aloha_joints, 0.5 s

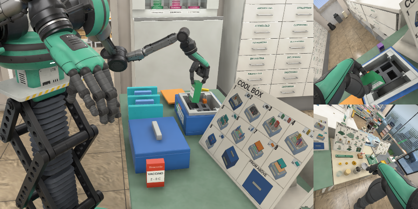R joints 76 58 -53 106 -117 86 -140, 529 -250 400, 1 0 -100, 100 0 1, 96, tips 15 -12 123, 21 106 124, 4 106 125, -13 107 122, -28 104 102. L joints -11 33 39 111 31 -90 24, 342 538 175, -6 -19 -98, -72 -67 18, 15, tips 15 -25 124, 15 -65 125, 7 -45 63, -10 -42 56, -22 -42 51. Torso joints 366. Base. Camera 922 -587 630, -53 74 -41, 81 59 1
[-0.186, 0.568, 0.689, 1.935, 0.549, -1.578, 0.414, 0.16, 0.015, -0.025, 0.124, 0.015, -0.065, 0.125, 0.007, -0.045, 0.063, -0.010, -0.042, 0.056, -0.022, -0.042, 0.051, 1.322, 1.010, -0.933, 1.850, -2.049, 1.510, -2.440, 1.00, 0.015, -0.012, 0.123, 0.021, 0.106, 0.124, 0.004, 0.106, 0.125, -0.013, 0.107, 0.122, -0.028, 0.104, 0.102, 0.366, 0.000, 0.000, 0.000]

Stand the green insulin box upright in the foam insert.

[-0.195, 0.556, 0.683, 1.932, 0.538, -1.558, 0.412, 0.00, 0.018, -0.053, 0.114, 0.020, -0.038, 0.113, 0.007, -0.045, 0.063, -0.011, -0.042, 0.057, -0.021, -0.042, 0.051, 1.323, 1.010, -0.933, 1.850, -2.049, 1.510, -2.440, 1.00, 0.015, -0.012, 0.123, 0.021, 0.106, 0.124, 0.004, 0.106, 0.125, -0.013, 0.107, 0.122, -0.028, 0.104, 0.102, 0.366, 0.000, 0.000, 0.000]
